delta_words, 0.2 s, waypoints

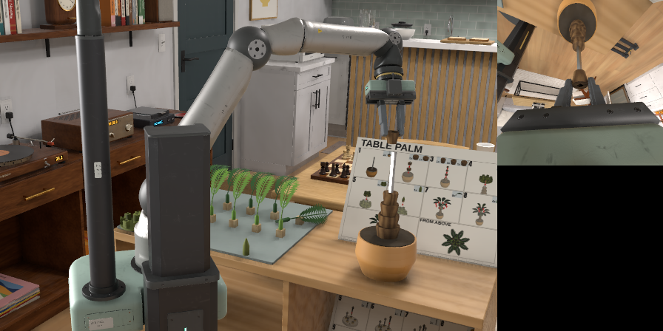R 347 329 1434, 3 87 -49, 100 0 6, 28. Base. Camera 686, 0 28 96, 100 -2 0

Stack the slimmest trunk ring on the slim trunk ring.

R down 4 near 14 tipaway 0 close 28 B500500500
